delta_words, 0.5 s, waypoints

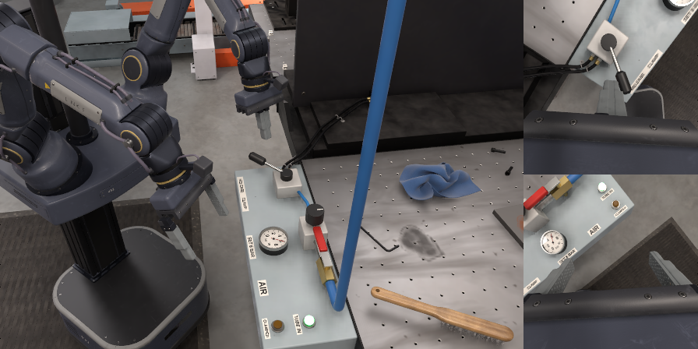R -103 662 598, 39 90 -19, -43 0 -90, 110. L 11 707 962, 17 96 -22, -78 0 -62, 0. Camera 1746, 0 66 75, 100 0 0

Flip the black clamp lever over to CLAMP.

R right 1 down 1 L left 12 down 71 away 20 tipaway 1 ccw 3 tipleft 1 open 1
